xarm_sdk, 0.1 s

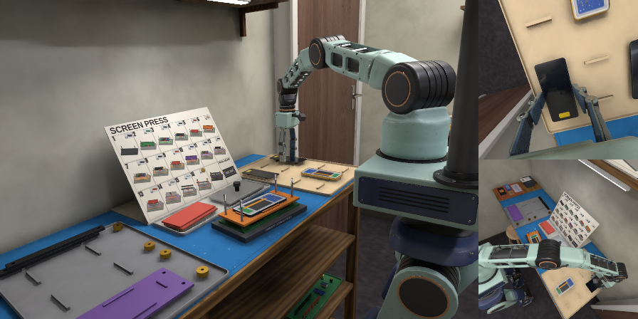R 582 -403 35, 0 0 -100, 1 100 0, 67. Base. Camera -134 818 430, 60 -75 -28, -79 -61 -5
arm.set_servo_cartesian([582.3, -402.5, 35.1, -180.0, 0.2, 179.2])
arm.set_gripper_position(410)
base.move(0.0, 0.0, 0.0)

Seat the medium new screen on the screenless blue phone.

arm.set_servo_cartesian([580.4, -400.9, 68.5, -180.0, 0.2, 175.4])
arm.set_gripper_position(363)
